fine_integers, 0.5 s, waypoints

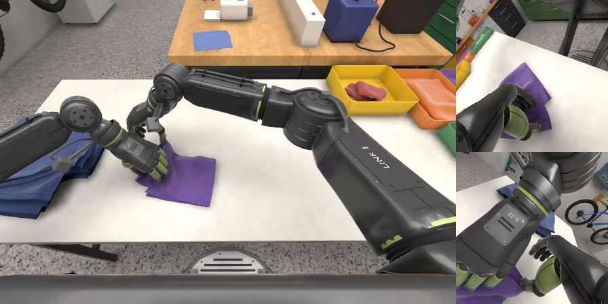R 453 230 61, 1 3 -100, 12 99 3, 50, tips 15 14 124, 21 79 125, 4 79 125, -12 80 121, -27 82 110. L 352 227 23, 6 13 -99, 25 96 14, 33, tips 16 -26 123, 21 -72 125, 4 -75 125, -12 -72 121, -27 -74 109. Base. Head 0 55. Camera 94 3 508, 57 0 -82, 0 -100 0
45307,22972,6065,1959,31263,496,5029,1496,1395,12401,2122,7938,12528,386,7912,12529,-1247,7989,12144,-2737,8164,10965,35153,22724,2308,3957,30694,2049,3268,1555,-2574,12339,2089,-7233,12519,410,-7451,12500,-1220,-7188,12124,-2726,-7434,10930,0,0,0,-12,9614

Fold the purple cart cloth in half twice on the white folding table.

45313,22981,6064,1958,31263,492,5047,1492,1379,12401,2119,7957,12529,394,7907,12536,-1259,7938,12149,-2731,8183,10962,35091,22591,1932,3858,31164,61,2961,1529,-2598,12468,2087,-6961,12564,411,-7143,12510,-1219,-6841,12224,-2823,-7034,10932,-13,-2,1,-16,9613
